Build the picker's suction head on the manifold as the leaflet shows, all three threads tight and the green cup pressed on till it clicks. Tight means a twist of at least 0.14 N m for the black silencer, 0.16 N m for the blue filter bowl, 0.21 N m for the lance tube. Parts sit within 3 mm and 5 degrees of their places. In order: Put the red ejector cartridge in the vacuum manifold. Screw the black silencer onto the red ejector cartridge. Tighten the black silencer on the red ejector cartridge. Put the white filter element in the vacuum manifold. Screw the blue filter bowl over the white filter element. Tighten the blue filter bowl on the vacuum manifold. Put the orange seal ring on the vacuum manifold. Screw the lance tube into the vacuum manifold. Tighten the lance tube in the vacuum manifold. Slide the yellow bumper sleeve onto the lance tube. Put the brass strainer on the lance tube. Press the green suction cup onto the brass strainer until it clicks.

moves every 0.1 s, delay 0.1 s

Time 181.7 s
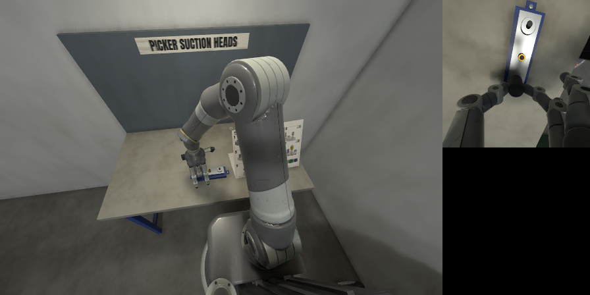C551 R469680358500600500524500403024t500475675i530595676m500522678r470594677e515536315 E493552

R500502500500553500500e486499491
R500502500500556500500
R500502500500557500500
R500502500499557500500
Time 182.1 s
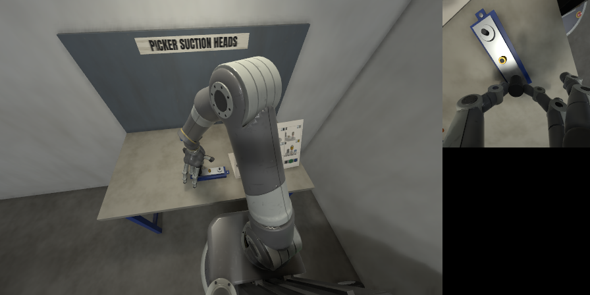C551 R469680359500600500451500413024t500475676i530595676m500522677r470594677e511535312 E493552

R500502500499558500500
R500502500500557500500e484500489
R500502500500557500500
R499502500500557500500
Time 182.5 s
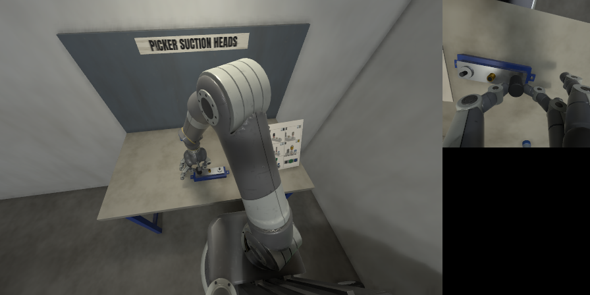C551 R469680359499600500402499482024t500475676i530595676m500522677r470594677e505535308 E493552

R500502500500557500500
R500502499500557500500
R499502500500558500500
R499502500500557500500e482504487
